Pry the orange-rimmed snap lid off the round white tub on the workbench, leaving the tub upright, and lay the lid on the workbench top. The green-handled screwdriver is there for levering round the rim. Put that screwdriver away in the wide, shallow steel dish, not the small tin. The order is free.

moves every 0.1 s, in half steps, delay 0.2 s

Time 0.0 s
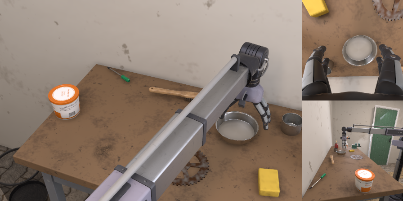C540 R566737506500600500408500540126t518426647i518574647m482574647r482426647e552675486

hold
R487500508500498500500t500506500i500494500m500494500r500506500
R470500521500494500500t500512500i500489500m500489500r500511500
R453500536500490500500t500511500i500489500m500489500r500511500
R444500545500488500500t500509499i500490499m500490499r500510499
R441500550500484500500t500506500i500489500m500489500r500511500
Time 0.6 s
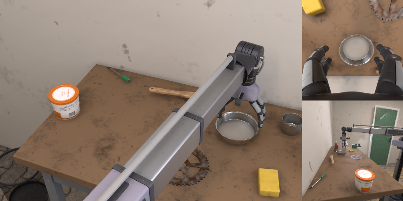C540 R560737510500600500407500536110t518437647i518563647m482563647r482437647e547675489

R438500551500482500500t500505500i500489500m500489500r500511500
R437500552500482500500t500505500i500488500m500488500r500512500
R437500552500482500500t500507500i500489500m500489500r500511500
R437500552500480500500t500508500i500489500m500489500r500511500
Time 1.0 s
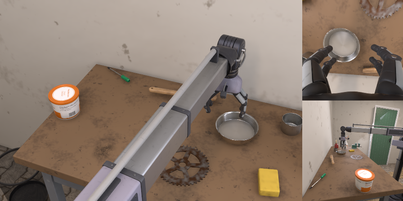C540 R548737521500600500403501525090t518445647i518550647m482550647r482450647e536675499

R437500549502478501500t500508500i500488500m500488500r500512500
R437500549502478501500t500509500i500488500m500488500r500512500
R438500548500478500500t500509500i500488500m500488500r500512500
R438500548500478500500t500509500i500495500m500495500r500505500
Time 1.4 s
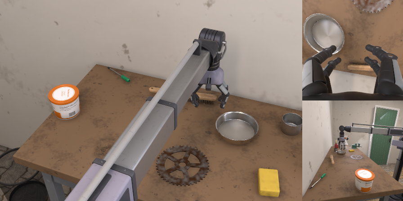C540 R535737532500600500400500509066t518455647i518536647m482536647r482464647e524675509

R438500548500476500500t500511500i500495500m500495500r500505500
R438500548500476500500i500499500m500499500r500501500
R438500548500476500500t500507499i500486497m500486497r500514497
R438500551500476500500t500502500i500499500m500499500r500501500
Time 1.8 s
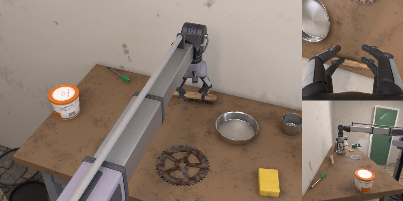C540 R522737542501600500400501492046t518467647i518529647m482529647r482471647e512675519

R438500551501476503500t500505499i500495499m500495499r500505499
R438500551501476503500t500502500i500505501m500505501r500495501
R436500551500476500500
R436500551500478500500
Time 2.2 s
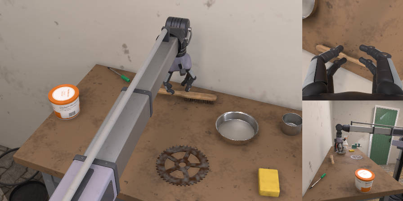C540 R509737553500600500403500475036t518472646i518524646m482524646r482476646e501675529

R437500549500478500500
R438500551500476500500
R436500551500476500500
R438500551502478501500
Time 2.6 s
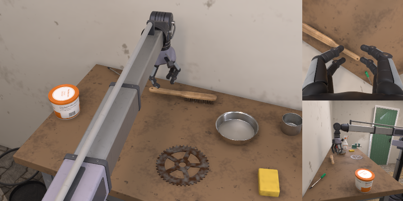C540 R495737563500600499409500459040t518472646i518528647m482528647r482472647e489675540

R438500551502480501500
R439500549500482500500
R437500549500480500500
R437500549500482500500
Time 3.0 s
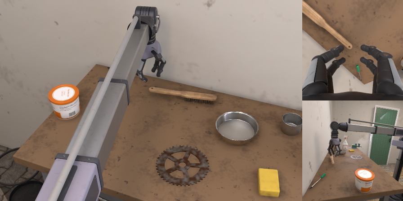C540 R484737573500600500415500447040t518472646i518528647m482528647r482472647e481675547

R438500551500484500500
R437500549500484500500
R443500547502486501500
R455500535502490501500
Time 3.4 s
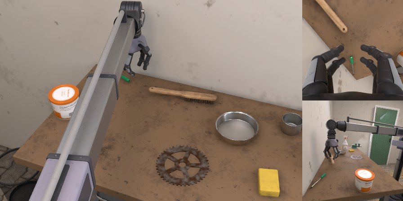C540 R471737583501600500423500437040t518472646i518528647m482528647r482472647e469675557

R470500524500494500500
R482500512
hold
hold
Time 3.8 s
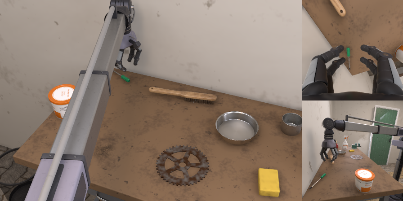C540 R463737590501600500427500432040t518472646i518528647m482528647r482472647e461675565

hold
hold
R495500518507498500500t500503500i500497500m500497500r500503500
R491500535514498500500i500495499m500495499r500505499
R485498545517500499500t500511497i500482495m500482495r500518495
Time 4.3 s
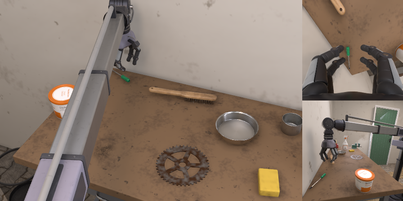C540 R462737592500600502427501432039t518472646i518527647m482527647r482473647e460675566

R484498547517500499500t500500501i500499500m500499500r500501500
R486496536516500498500t500509498i500488497m500488497r500512497
R492498523510500499500t500497501i500507502m500507502r500493502
R496498509i500506502m500506502r500494502
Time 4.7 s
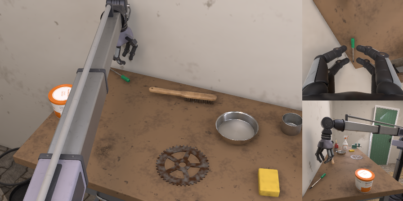C540 R459736601501599513427510432024t518478646i518518645m482518645r482482645e457675568

hold
R500500500t500498501
hold
hold
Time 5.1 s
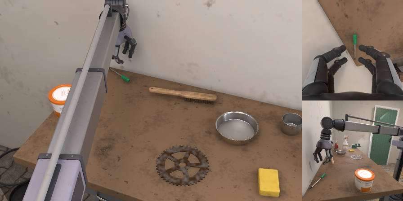C540 R459736602501599515427511432032t518476646i518524647m482524647r482476647e456675568

R500508500e499508497
R500522500e499524497
R500540500e500536500
R502554501e500546500
R500560500e501546503
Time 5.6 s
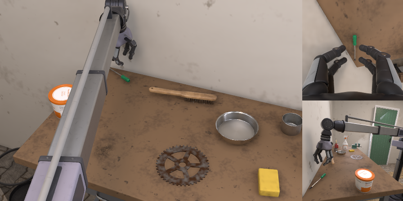C540 R459740602501599515427511432032t518476647i518524647m482524647r482476647e456679568

R500558500e500546500
R500558500503500499500e500546500
R500560500e500546500
R500558500e500546500
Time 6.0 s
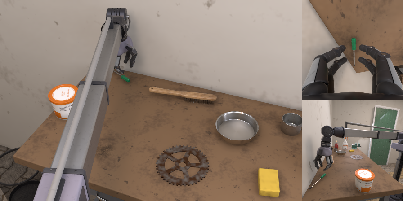C540 R459750602501599514427511432032t518476647i518524647m482524647r482476647e456689569

R500554500e500546500
R500544500e499544497
hold
R500506500
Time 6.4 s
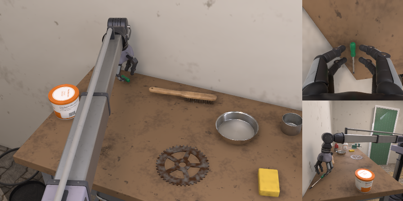C540 R459760602501599515427512432032t518476647i518524647m482524647r482476647e456699568

hold
hold
hold
hold
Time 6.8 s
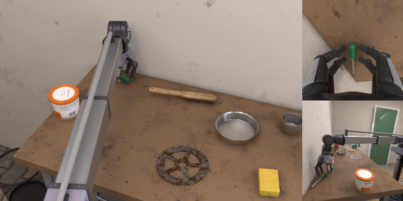C540 R459761602502599516427512432032t518476647i518524647m482524647r482476647e456700568

R500502500
R500506500
R500508500
R500508500
R500508500
R500506500
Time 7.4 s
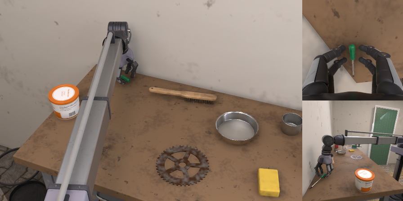C540 R459762602501599515427512432032t518476647i518524647m482524647r482476647e456701568

R500500500
hold
hold
Ri500501500
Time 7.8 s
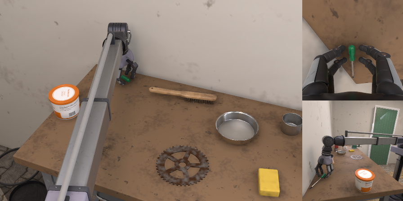C540 R459763602501599515427512432031t518476647i518523646m482524647r482476647e456702568

Ri500502500
Rt500501500i500500501m500499500r500501500
Rt500505500i500496500m500495500r500505500
Rt500505500
Rt500505500i500495500m500495500r500505500
Rt500505500i500495500m500495500r500505500
Rt500505500i500495500m500495500r500505500
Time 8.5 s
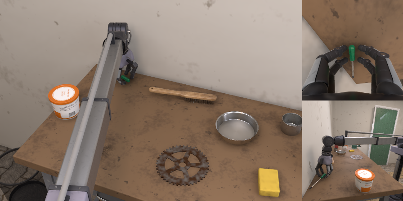C540 R459763602501599515427512432024t518481647i518520647m482520647r482480647e456702568

Rt500505500i500495500m500495500r500505500
Rt500505500i500495500m500494500r500505500
Rt500501500i500499500m500494500r500505500
Rm500499500r500506500
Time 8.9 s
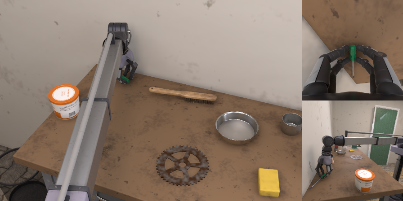C540 R459763602501599516427512432014t518486647i518516647m482514647r482486647e456702568

Rt500504498i500494498m500495498r500505498
Rt500508497i500489496m500490496r500509496
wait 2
R500502488496500499500m500491496r500507497
R499504473488500500500
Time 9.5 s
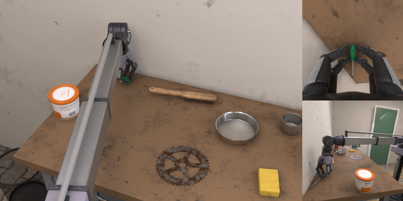C540 R459763602501599516427512432011t518487647i518514647m482512647r482489647e456702568

R497504457483500501500
R497504453482500502500
R497504457483498501500
R499504468486498500500
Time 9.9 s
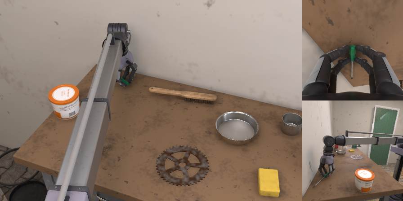C540 R458763595501600507427505432011t518487647i518514647m482511646r482488646e456702566

R499504480
R499504490493500500500
hold
hold
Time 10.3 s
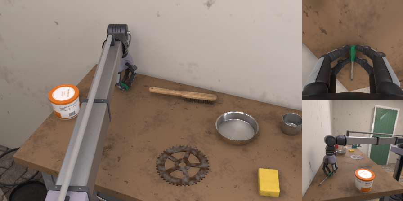C540 R458763590500600502428501431011t518487647i518514647m482512646r482487645e456702565

R501504503500500500500
hold
hold
hold
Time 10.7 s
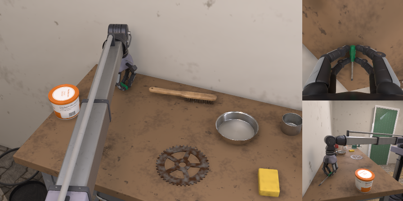C540 R458763590499600502428501431011t518487647i518514647m482512646r482488645e456702565

hold
Rt500503499i500495498m500496499r500504499
Rt500499500i500499500m500499500r500501500
Ri500501500m500501500r500499500
Rt500498500i500502500m500501500r500498501
Rt500498500i500502500m500502500r500498501
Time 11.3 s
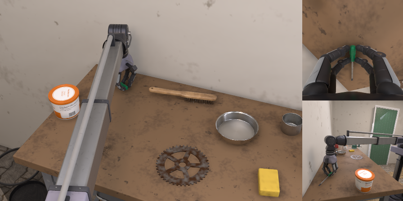C540 R458763590499600502428501431013t518486647i518515647m482513646r482487645e456702565

Rt500497500i500503500m500502500r500498501
Rt500492500i500508500m500509500r500491500
Rt500488500i500511500m500513500r500485500
Rm500511500r500489500
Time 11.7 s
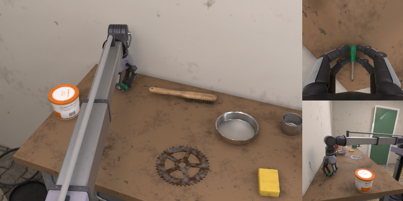C540 R458763591500600502428501431019t518483647i518518647m482516646r482484646e456702565

hold
hold
hold
R498500499
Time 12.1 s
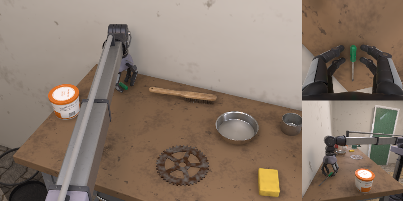C540 R458763591500600501428501431041t518472647i518528647m482528646r482472646e456702565

R498500496498502499500
R497500493498504499500
R497500493498506499500
R496500495
hold
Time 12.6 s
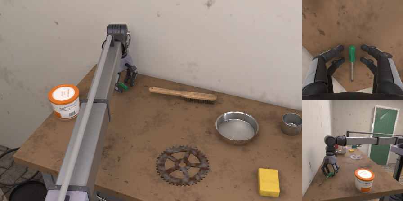C540 R457763589500600500426501433041t518472647i518528647m482528646r482472646e455702564

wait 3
R500502500
R500504500500502500500
R500506500
R500500500500500500500
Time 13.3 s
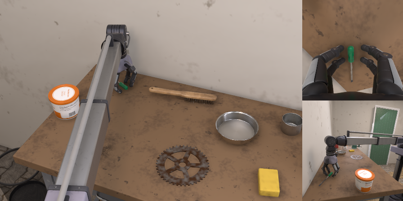C540 R457764589501600500426501433041t518472647i518528647m482528646r482472646e455702564

hold
hold
hold
hold
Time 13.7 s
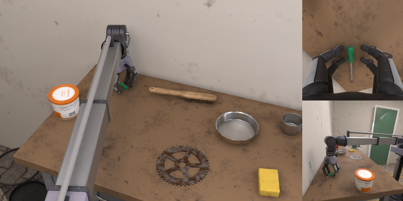C540 R457764589500600500425500434041t518472647i518528647m482528646r482472646e455702564

R498500503t500503500i500497500m500498501r500501501
R497500505t500506500i500494500m500496501r500504501
R497500505m500495500
Rt500506500i500494500m500494500r500506500
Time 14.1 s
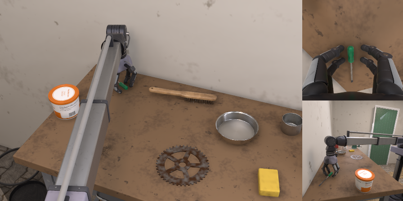C540 R457764590501600500425501434036t518475647i518526647m482527647r482473647e455702565

R499500502500502500500t500506500i500494500m500494500r500506500
R500500500t500506500i500494500m500494500r500506500
Rt500506500i500494500m500494500r500506500
Rt500506500i500494500m500494500r500506500
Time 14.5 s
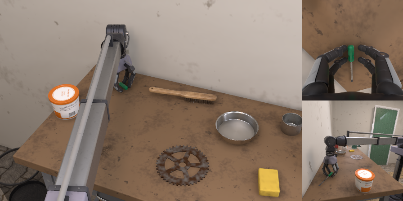C540 R457764590500600500425500434021t518482647i518519647m482520647r482479647e454702565

Rt500506500i500494500m500494500r500506500
Rt500501500i500499500m500494500r500506500
Rm500494499r500506499
Rt500508497i500490496m500491496r500509496
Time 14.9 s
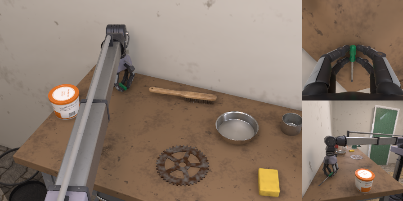C540 R457764590500600500425500434014t518486647i518516647m482514647r482485648e454702565

Rt500519491i500475488m500477488r500524488
Rt500527485i500463478m500465478r500536478
Rt500528484i500460475m500462476r500538476
Rm500463476
R500498500
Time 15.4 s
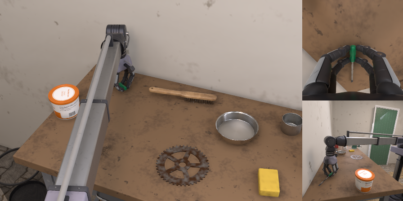C540 R457764590500600500425500434009t518489646i518514646m482512646r482487646e454702565

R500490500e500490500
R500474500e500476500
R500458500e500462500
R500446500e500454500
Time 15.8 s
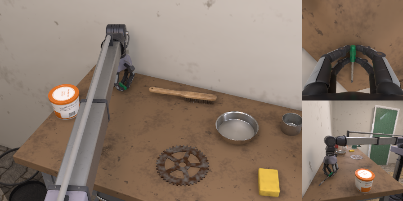C540 R457762590501600500425500434009t518489646i518514646m482512646r482487646e454700565

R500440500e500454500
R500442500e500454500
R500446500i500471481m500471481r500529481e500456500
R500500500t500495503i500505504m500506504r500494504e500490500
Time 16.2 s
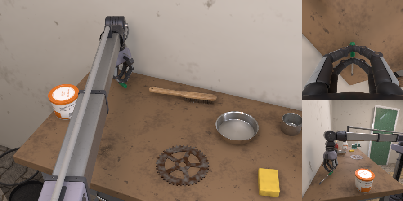C540 R457753590501600500425501434000t519495644i518505643m482505643r482495643e454690565

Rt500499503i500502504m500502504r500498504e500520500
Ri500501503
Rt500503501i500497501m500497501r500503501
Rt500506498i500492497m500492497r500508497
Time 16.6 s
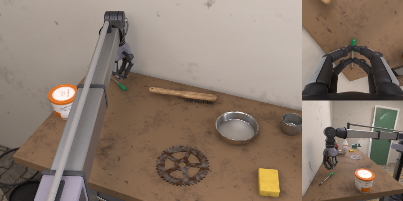C540 R457752590501600500425500434000t519493646i518508646m482508646r482492646e454690565

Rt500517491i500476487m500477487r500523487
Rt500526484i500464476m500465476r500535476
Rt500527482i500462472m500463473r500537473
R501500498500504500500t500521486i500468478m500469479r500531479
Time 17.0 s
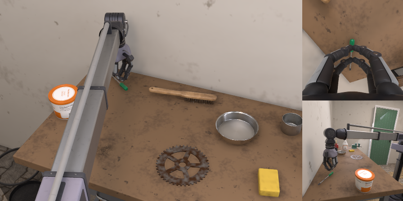C540 R457751590501600500425500434000t519495646i518506646m482505646r482495646e454690565

R502500494500512500500t500503495i500490492m500491493r500509493
R503500492500516500500t500483500i500515499m500516500r500485500
R502500494500512500500t500478501i500523501m500523501r500477501
R501500498500508500500t500480502
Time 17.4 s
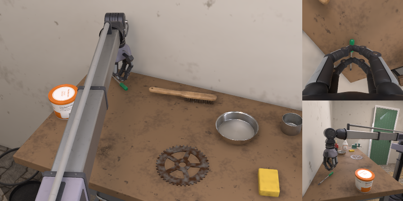C540 R457751589501600500421500438000t519494645i518505645m482505645r482494645e455690564

Rt500490501
hold
hold
hold
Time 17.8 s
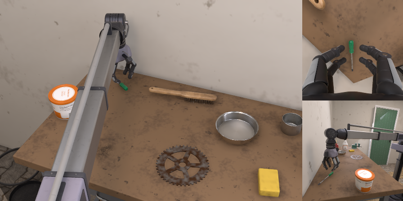C540 R457751589501600500418501442038t519473647i518527646m482527646r482473646e455690564

R500502500
R500512500e500512500
R500528500e500528500
R500542500e500540500
R500546500e500546500
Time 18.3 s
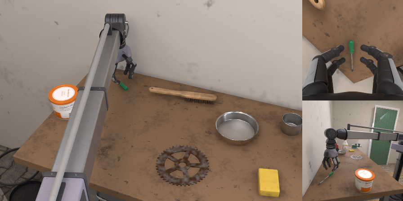C540 R457753589501600500418501442039t519472647i518528646m482527646r482472646e455692564

R500540500e500540500
R500524500e500524500
hold
hold
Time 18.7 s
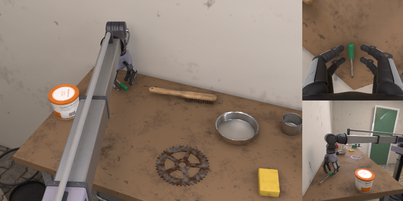C540 R457761589501600500418501442039t519472647i518528646m482527646r482472646e455699564

hold
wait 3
R500502500
R500504500
R500506500
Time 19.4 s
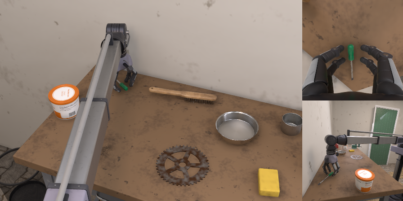C540 R457762589501600500418501442039t519472647i518528646m482527646r482472646e455700564

R500508500
R500508500
R500508500
R500508500
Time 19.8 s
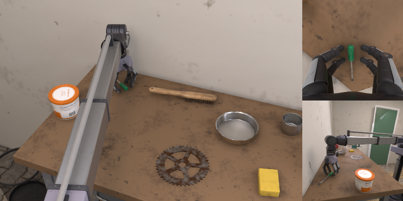C540 R457763589501600500418501442039t519472647i518528646m482527646r482472646e455702564

R500510500
R500500500e500498500
hold
Ri500502501m500502501r500501501
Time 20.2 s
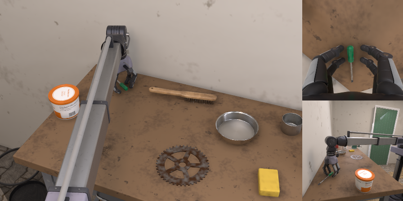C540 R457764588501600501418501442039t519472647i518527646m482527646r482471646e455703564

hold
Ri500501501
Rt500505500i500496500m500496500r500505500
Ri500495500m500495500r500505500
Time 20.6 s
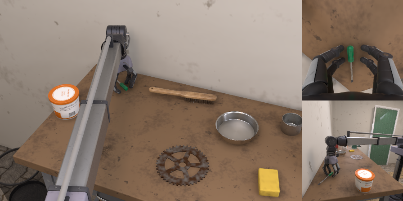C540 R457764589500600500418501442040t519472647i518528647m482528646r482472647e455702564

Rt500505500i500495500m500495500r500506500
Rt500505500i500495500m500495500r500506500
Rt500505500i500495500m500495500r500506500
Rt500505500i500495500m500495500r500506500
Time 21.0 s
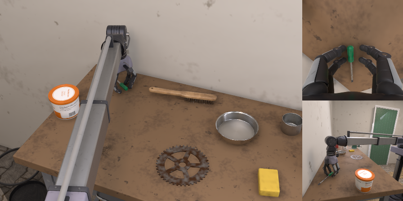C540 R457764589501600500418501442029t519478647i518524647m482523647r482476647e455702564

Rt500505500i500495500m500495500r500506500
Rt500505500i500495500m500495500r500506500
Rt500505500i500495500m500495500r500506500
Rt500505500i500495500m500495500r500506500
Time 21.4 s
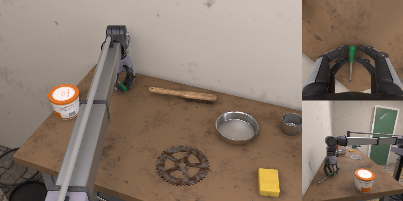C540 R457764589501600500418501442018t519485647i518518647m482517647r482482647e455702564

Rt500505500i500498500m500495500r500506500
Rt500501499m500499499r500502499
Rt500510495i500484494m500486494r500516493
Rt500520489i500470485m500472484r500529484
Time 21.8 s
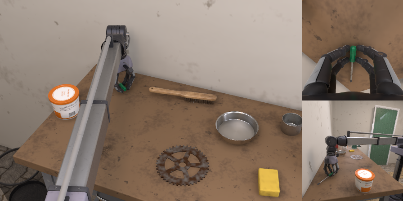C540 R457764589501600501418501442013t519488647i518517647m482514647r482484647e455702564

Rt500527484i500461476m500462476r500538476
Rr500536478
Ri500463477
Rm500464477
hold
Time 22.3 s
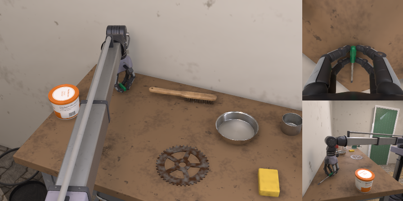C540 R457764589501600500418500442009t519489646i518515646m482512646r482487646e455702564

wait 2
R500496500
R500484500e500484500
R500468500e500468500
R500452500e500458500
R500442500e500454500
